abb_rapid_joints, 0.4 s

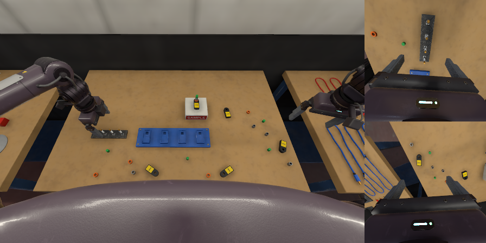R joints -4 115 -9 113 -64 13 133, 392 -458 248, 8 -4 -100, 28 96 -2, 110. L joints 68 66 -80 96 -81 -10 29, 451 355 125, 0 0 -100, 100 0 0, 110. Torso joints 866. Base. Head 0 60. Camera 122 0 700, 50 0 -86, 0 -100 0
T_ROB_R: MoveAbsJ [-4.3,114.7,-9.2,113.5,-64.4,12.8,132.8], vmax, fine, tool0;
T_ROB_R: g_MoveTo 110.0;
T_ROB_L: MoveAbsJ [68.1,66.0,-80.0,96.4,-80.9,-9.8,28.7], vmax, fine, tool0;
T_ROB_L: g_MoveTo 110.0;
Set_torso [865.7];
Set_base [0.0,0.0,0.0];
Set_head [0.0,59.6];

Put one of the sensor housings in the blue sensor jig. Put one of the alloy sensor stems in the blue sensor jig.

T_ROB_R: MoveAbsJ [11.4,110.8,-26.3,110.5,-65.0,10.8,131.2], vmax, fine, tool0;
T_ROB_L: MoveAbsJ [68.1,66.0,-79.9,96.4,-80.9,-9.8,28.8], vmax, fine, tool0;
Set_base [-0.2,-0.2,0.0];
Set_head [0.2,59.5];
